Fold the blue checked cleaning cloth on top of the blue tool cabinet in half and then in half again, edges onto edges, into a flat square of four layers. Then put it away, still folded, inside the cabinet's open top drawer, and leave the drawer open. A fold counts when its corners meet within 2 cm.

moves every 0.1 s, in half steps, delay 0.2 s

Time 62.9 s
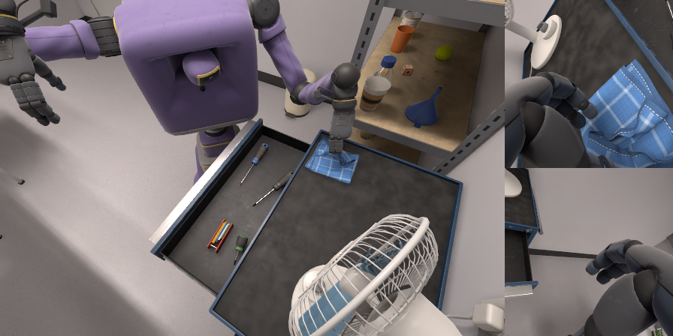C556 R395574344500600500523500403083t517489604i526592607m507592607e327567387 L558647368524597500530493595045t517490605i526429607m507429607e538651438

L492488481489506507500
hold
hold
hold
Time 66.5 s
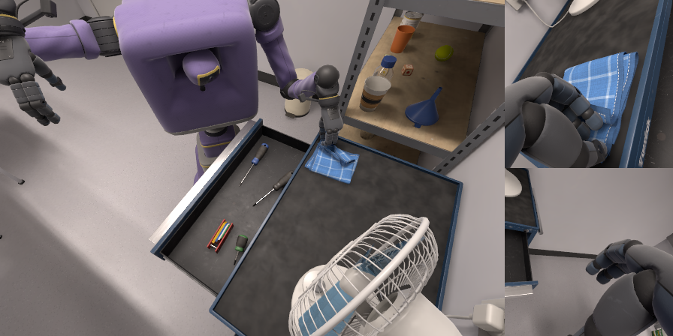C556 R395574344500600500523500403083t517489604i526592607m507592607e327567387 L554659386499600500470499595011t517473605i526446606m507446606e531663461

L506450482
L512450469
L514456466
L512464471
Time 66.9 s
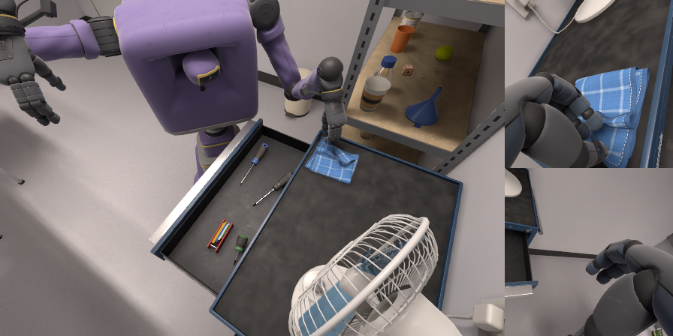C556 R395574344500600500523500403083t517489604i526592607m507592607e327567387 L555650382499600500470499595011t517473605i526446606m507446606e535660455

L507478485
L502492497498500499500
L499498502
hold
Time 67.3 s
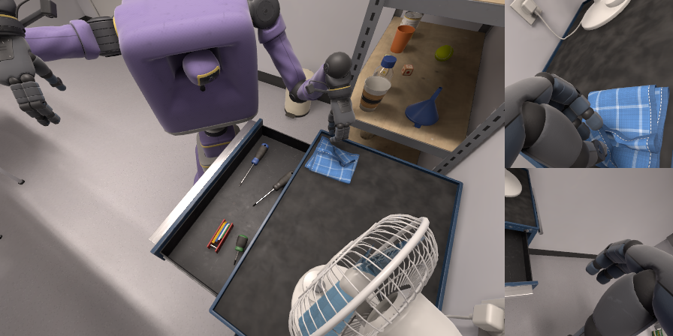C556 R395574344500600500523500403083t517489604i526592607m507592607e327567387 L557644377499600500470499595011t517473605i526446606m507446606e539655447

hold
hold
L499504482499500494500
L498512460497498490500
L497518436498496486500
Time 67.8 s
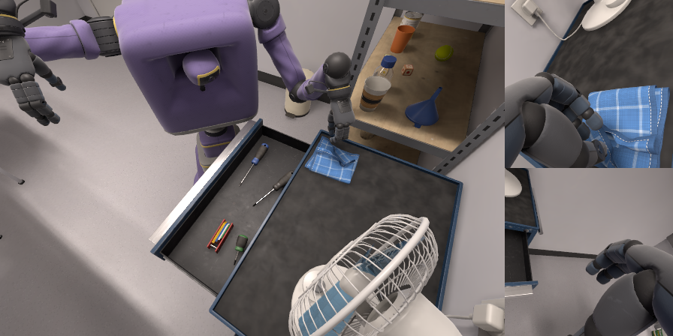C556 R395574344500600500523500403083t517489604i526592607m507592607e327567387 L557644377500600500470500595011t517473605i526446606m507446606e539655447

L495522425496496482500
L496526431496496482500
L497530449497496488500
L498534470498498493500
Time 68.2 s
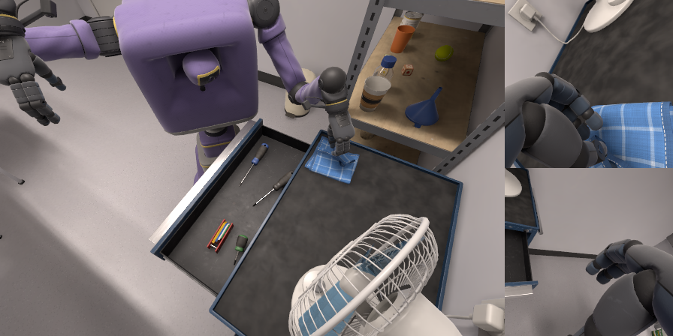C556 R395574344500600500523500403083t517489604i526592607m507592607e327567387 L556648364510599499468504595011t517473605i526446606m507446606e537654442

L500538490
L505536507
L509526515
L514512521
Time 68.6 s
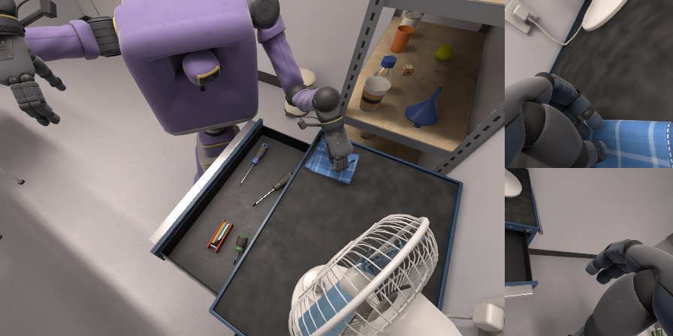C556 R395574344500600500523500403083t517489604i526592607m507592607e327567387 L556656356516599498467507594011t517473605i526446606m507446606e535655441

L519500525
L520498526
L520498526
L519498528
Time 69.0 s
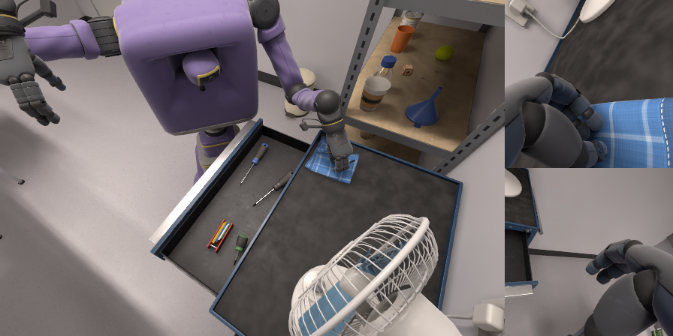C556 R395574344500600500523500403083t517489604i526592607m507592607e327567387 L559660361516599498467507594011t517473605i526446606m507446606e536657447

L520496526
L520498526
L519498525
L517496526
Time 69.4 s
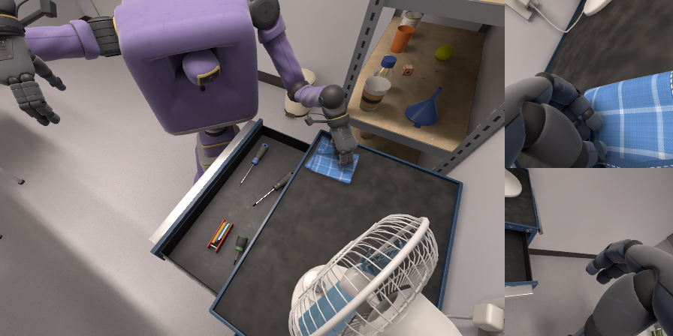C556 R395574344500600500523500403083t517489604i526592607m507592607e327567387 L563660365516599498467507594011t517473605i526446606m507446606e538657450

L519498528
L520498526
L520498526
L515500522
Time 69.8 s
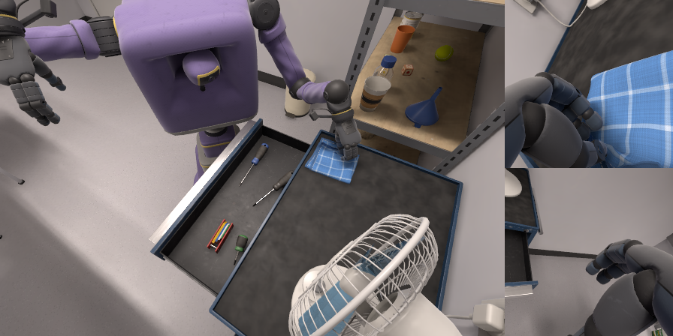C556 R395574344500600500523500403083t517489604i526592607m507592607e327567387 L567660370516599498467507594011t517473605i526446606m507446606e540657455

L514500518498500499500
L507486511
L502470504
L494460501
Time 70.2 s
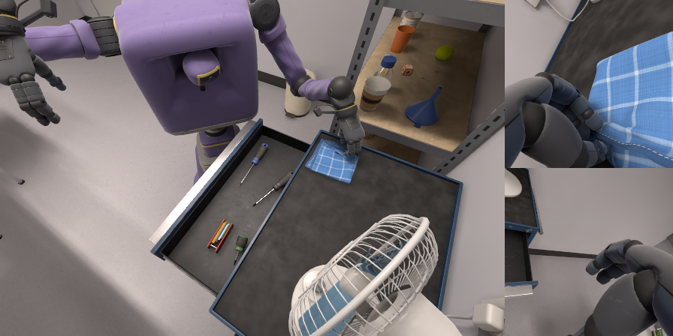C556 R395574344500600500523500403083t517489604i526592607m507592607e327567387 L571660375516599498467507594011t517473605i526446606m507446606e541657459

L486456502e504492475
L468454502e498494473
L451454504e494496472
L449460503
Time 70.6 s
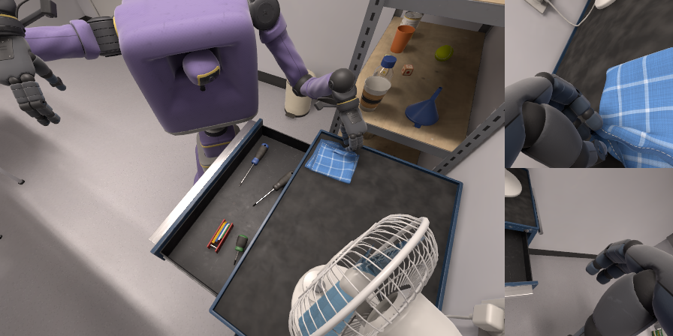C556 R395574344500600500523500403083t517489604i526592607m507592607e327567387 L570653375516599497467508594011t517473605i526446606m507446606e543656456

L460470502
L479482501
hold
hold
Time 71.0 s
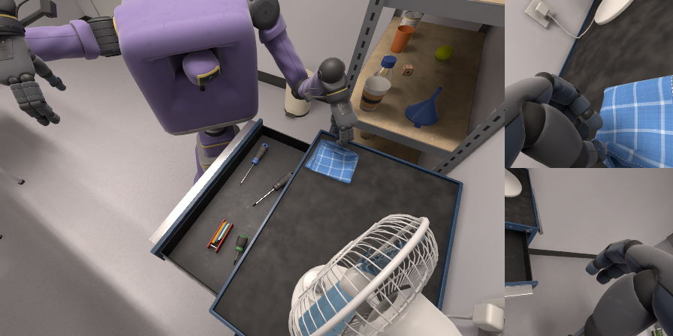C556 R395574344500600500523500403083t517489604i526592607m507592607e327567387 L561645375517599497467508594011t517473605i526446606m507446606e541655451

hold
L510506487502496501500
L524514470500492503500
L536520454498486503500
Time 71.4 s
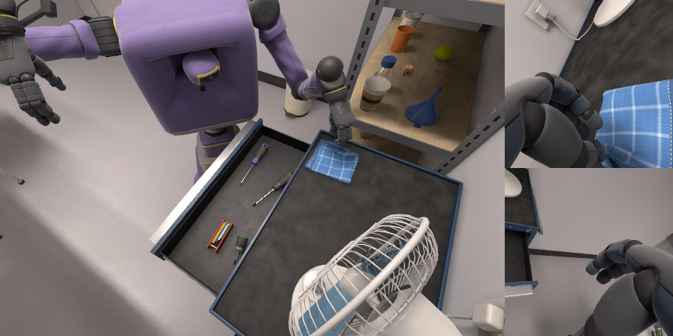C556 R395574344500600500523500403083t517489604i526592607m507592607e327567387 L561645374516599498466507594011t517473605i526446606m507446606e541655450

L541526451498484503500
L533532462499488502500
L519536476499492502500
L507540491
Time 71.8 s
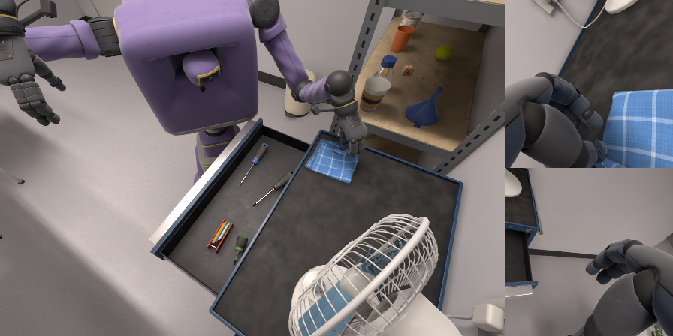C556 R395574343500600500523500403083t517489604i526592607m507592607e327567387 L568650365514599499458507590011t517473605i526446606m507446606e541653445

L503540502
L506526512
L512514520
L516504525
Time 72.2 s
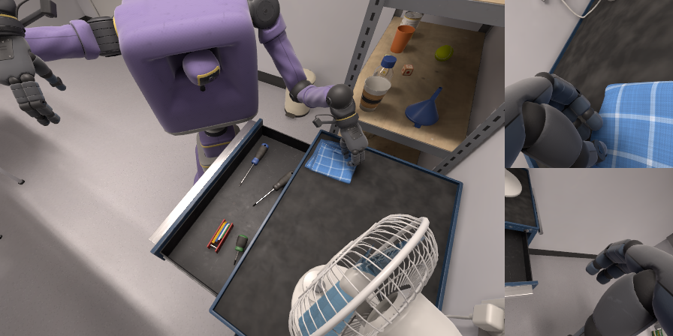C556 R395574344500600500523500403083t517489604i526592607m507592607e327567387 L569659363514599499456507589011t517473605i526446606m507446606e539655446

L518500529
L516496528
L516498528
L516498528
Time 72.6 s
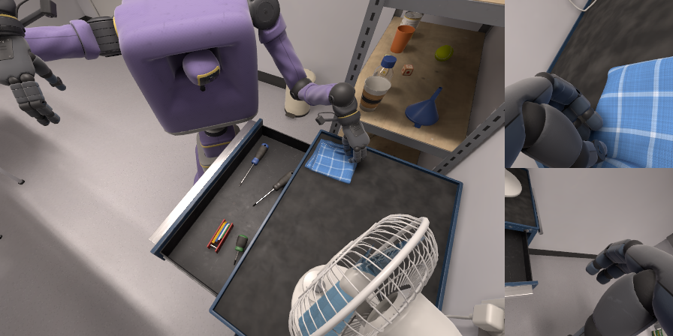C556 R395574344500600500523500403083t517489604i526592607m507592607e327567387 L573660369514599499456507589011t517473605i526446606m507446606e540656451

L516498528t500507500i500493500m500493500
L512500520t500517500i500484500m500485500
L506500512m500485500
L502484507t500511500i500490500
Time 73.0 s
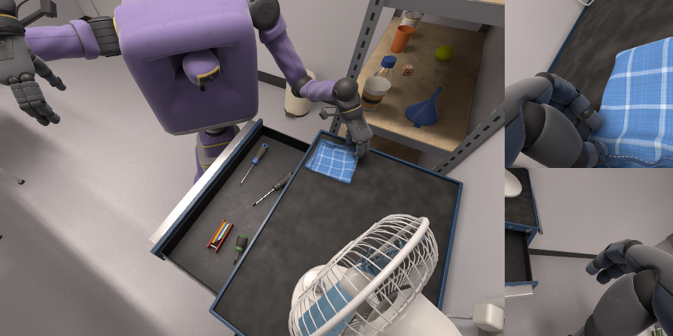C556 R395574344500600500523500403083t517489604i526592607m507592607e327567387 L576660374514599499456507589017t517476605i526443606m507443606e542656456

L500466503m500496500
L496456499498498499500
L485460496499496502500
L460474489499486504500
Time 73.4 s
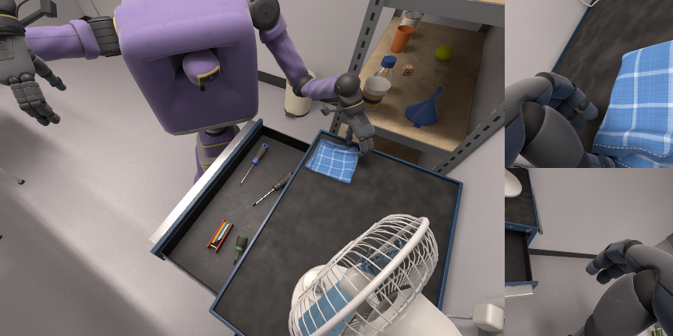C556 R395574344500600500523500403083t517489604i526592607m507592607e327567387 L577656375514599499455507589043t517489605i526430606m507430606e543655456

L436488480498476506500
L419496474495470509500
L411498471495466509500
L413498472495466509500
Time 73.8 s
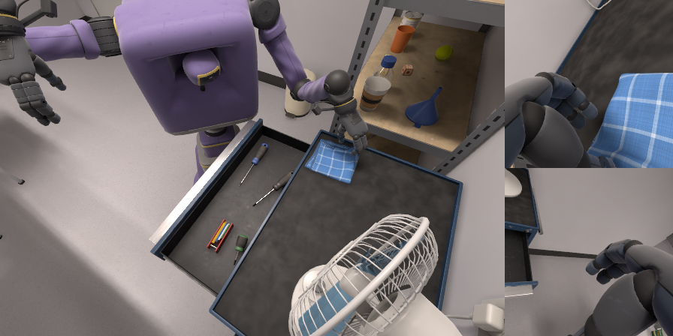C556 R395574344500600500523500403083t517489604i526592607m507592607e327567387 L564652370509600498441507581044t517490605i526430606m507430606e537656448

L423502475495470509500
L445512482498480506500e469502481
L468522492499488504500e496502502
L486530499e503504512
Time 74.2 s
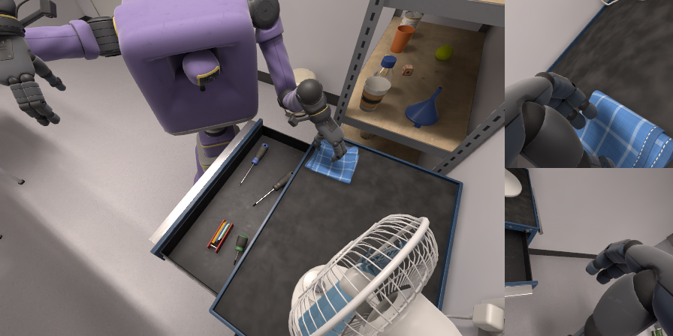C556 R395574343500600500523500403083t517489604i526592607m507592607e327567387 L548653365504600497425505566044t517490605i526430606m507430606e526658440

L494534501
L499532502
L500530503
L500518503
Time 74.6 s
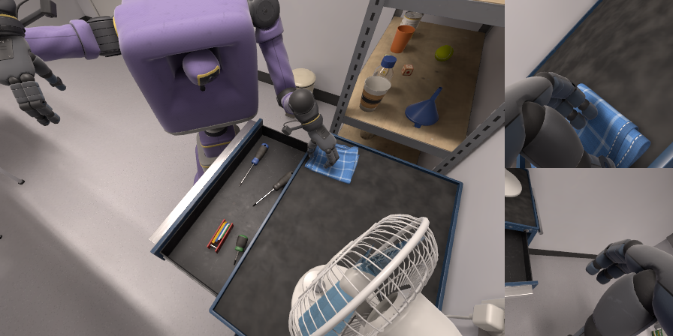C556 R395574344500600500523500403083t517489604i526592607m507592607e327567387 L546659364504600497423505564044t517490605i526430606m507430606e527659443

hold
hold
hold
L498502496
L495502491
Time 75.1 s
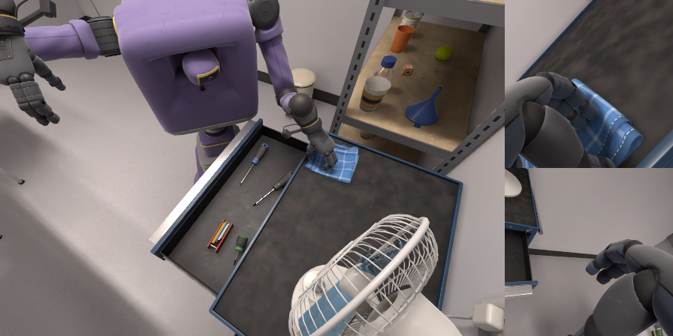C556 R395574344500600500523500403083t517489604i526592607m507592607e327567387 L546662364503600497424505564044t516490605i526430606m507430606e526660445

L491502488
L493502489t502499501
L497502495
hold
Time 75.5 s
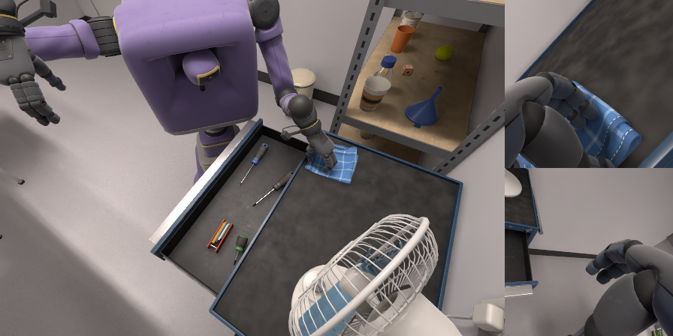C556 R395574344500600500523500403083t517489604i526592607m507592607e327567387 L545662362503600497424504564044t515490605i526430606m507430606e525660443

Lt503499500
Lt503499500
L500502500t503499500
L500496500t503499500
L500492500
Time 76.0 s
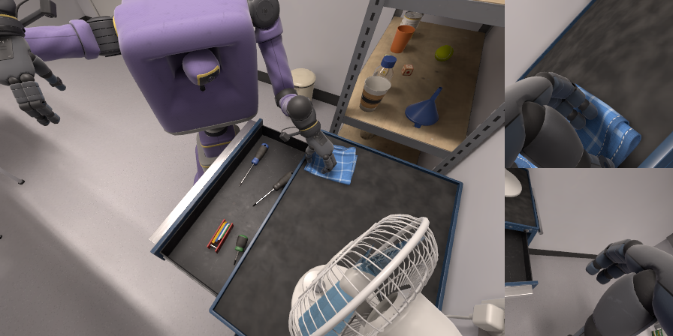C556 R395574344500600500523500403083t517489604i526592607m507592607e327567387 L544662361503600497424504564044t516490606i526430606m507430606e525659442

L500488500
L498488499t499500500
L497492495e506492489
L495496491e513492490
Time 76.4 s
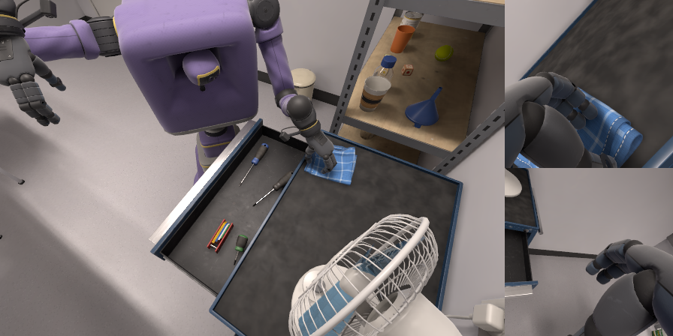C556 R395574343500600500523500403083t517489604i526592607m507592607e327567387 L544660360503600497424505564043t519489606i526430606m507430606e525659441

L495498491e515490491
L496498492e512492491
Le508494493
L499498502
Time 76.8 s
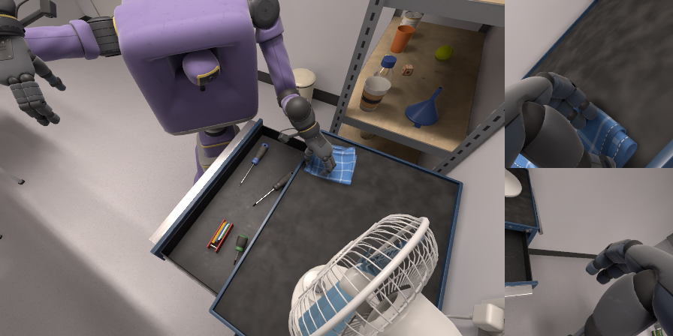C556 R395574344500600500523500403083t517489604i526592607m507592607e327567387 L543660358504600497424505564043t517489606i526430606m507430606e527658440

hold
hold
L500480503t499494500i500506500m500506500
L500464503t499497500i500502500m500501500
L505458509501506498500t500488499i500508499m500504500
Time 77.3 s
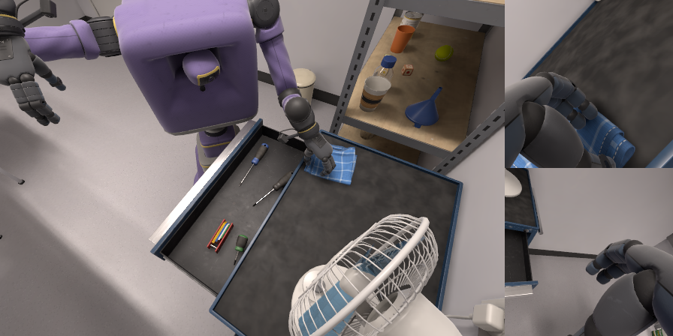C556 R395574344500600500523500403083t517489604i526592607m507592607e327567387 L543660358504600497424505564043t517489606i526430606m507430606e528657439

L509462517500514497500t500496500i500505500m500505500
L511476524498524493500t500496500
L513488528497530490500t500498500i500504500m500504500
L516494531497532490500t500494499i500504499m500502500
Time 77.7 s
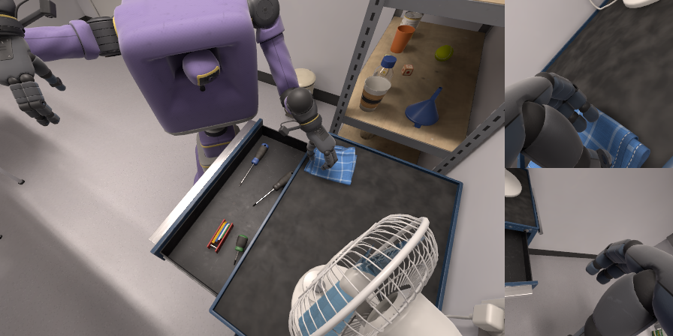C556 R395574343500600500523500403083t517489604i526592607m507592607e327567387 L544652359505600497427506568030t517481605i526436606m507436606e530655438

L518498532499532492500t501483495i500511496m500506498
L518500532499532492500t500496499i500503499m500501500
L515498532497534490500t501490497i500509497m500504499
L515496532497534490500t499508503i500497502m500497502
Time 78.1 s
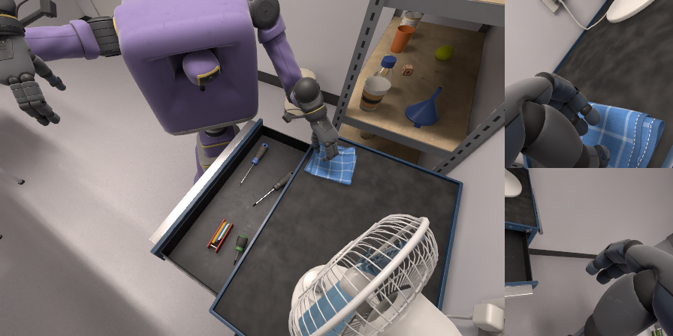C556 R395574344500600500523500403083t517489604i526592607m507592607e327567387 L547651365510599493445511583018t517475604i526441606m507441606e537656447

L517498534497532490500
L518498532497532490500t499509502
L518498532497534490500
L516500531497534490500
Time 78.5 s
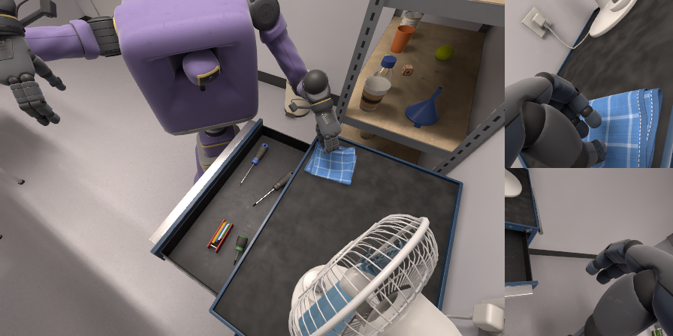C556 R395574344500600500523500403083t517489604i526592607m507592607e327567387 L552651373516598488472516594019t517476605i526442606m507442606e545655462

L513504528499530492500
L510508523499524494500
L509514517498516496500
L506522512
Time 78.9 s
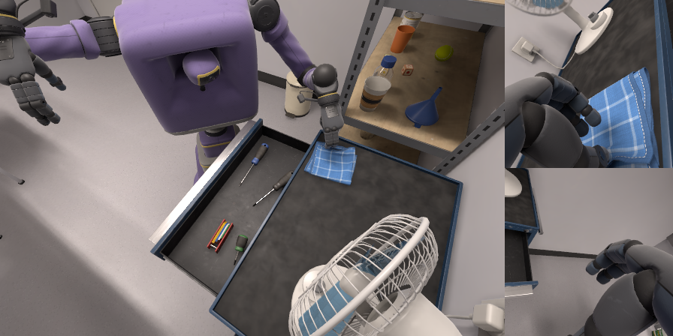C556 R395574344500600500523500403083t517489604i526592607m507592607e327567387 L555652378519597483494518598022t516478605i526441607m507441607e549653471

L502528507500502500500
L500530503
L499530502
L497518498
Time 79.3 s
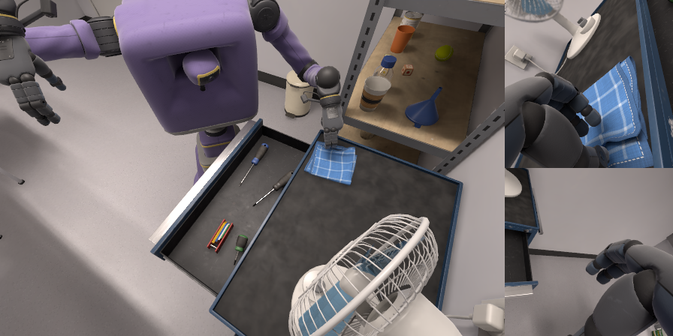C556 R395574344500600500523500403083t517489604i526592607m507592607e327567387 L556657380519596481501519598022t516479605i526441607m507441607e549653477

L495504491
L494498488
L495498491
L497498495
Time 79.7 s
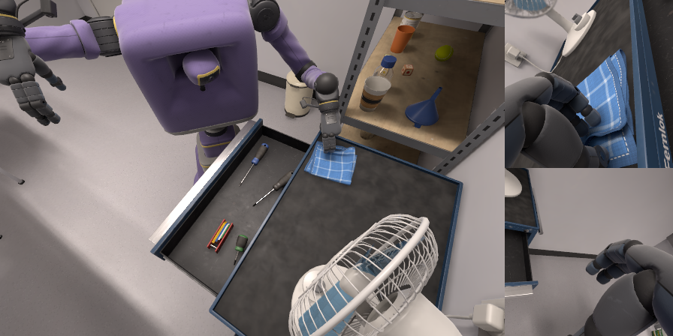C556 R395574344500600500523500403083t517489604i526592607m507592607e327567387 L556661379519596481502519598022t516479605i526441607m507441607e547654477

hold
hold
hold
L499488504
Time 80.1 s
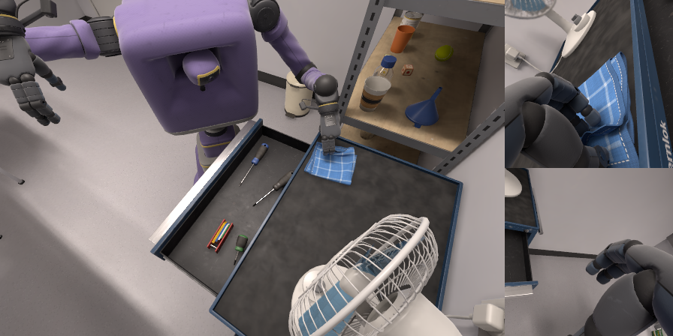C556 R395574344500600500523500403083t517489604i526592607m507592607e327567387 L555661377519596481501519598022t516479605i526441607m507441607e547654475

L499478507497500500500
L498480516489502504500
L497488526482504506500
L499498524483502505500
L499506517489502504500
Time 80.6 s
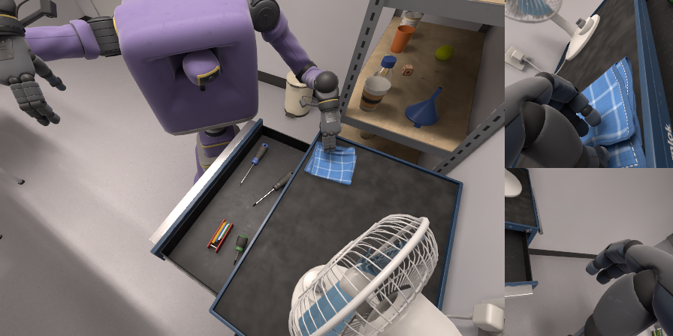C556 R395574343500600500523500403083t517489604i526592607m507592607e327567387 L555658379517596476502524597022t516479605i526441607m507441607e546654480

L499512507
L500514503497500500500
L497510498
L496502492
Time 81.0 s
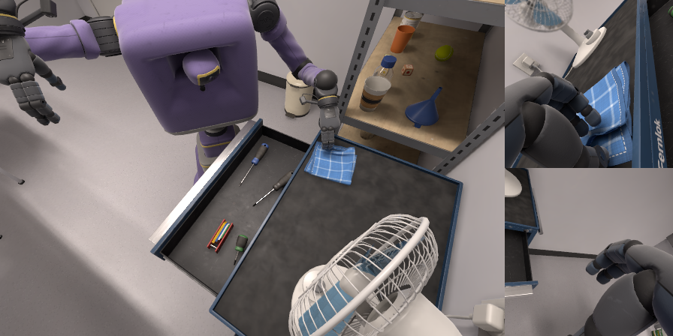C556 R395574344500600500523500403083t517489604i526592607m507592607e327567387 L555660382515594469503531595022t516479605i526441607m507441607e544656485

L494500488
L493500489
Lt501500501
hold
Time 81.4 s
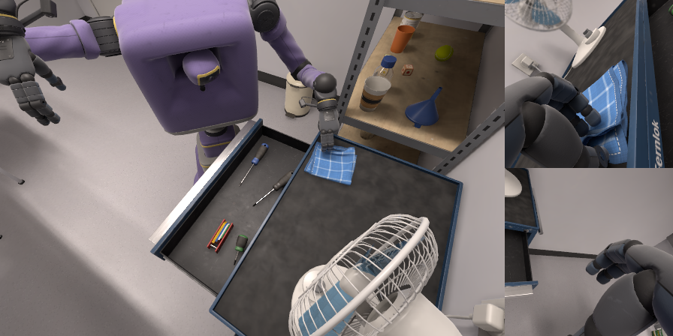C556 R395574344500600500523500403083t517489604i526592607m507592607e327567387 L554661380515594469502531595022t516478605i526441607m507441607e543656482

hold
L500484500
L502468501t502501500
L513464503497496495500t501500500
